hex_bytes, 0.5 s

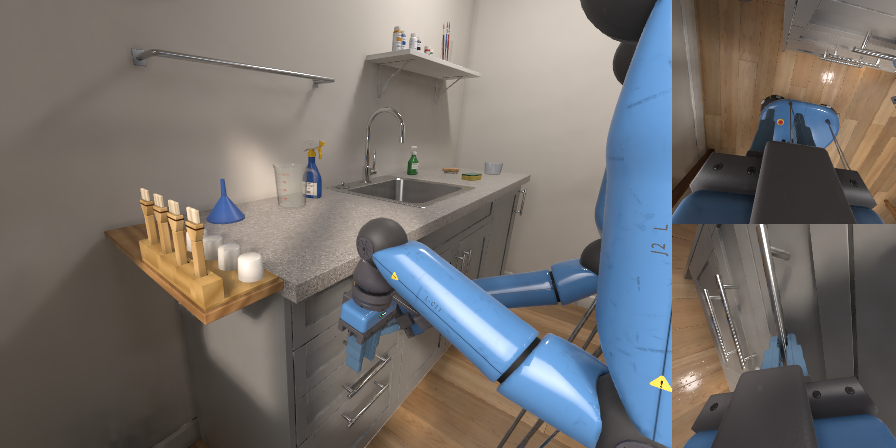R 131 548 752, -73 62 28, -48 -76 43, 12. L 48 389 454, -10 99 10, 67 -1 74, 27. Base. Camera 1199, 0 31 95, 100 -1 0

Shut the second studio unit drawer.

8017FD7FE800800800BDD800800800800800800B71800800800
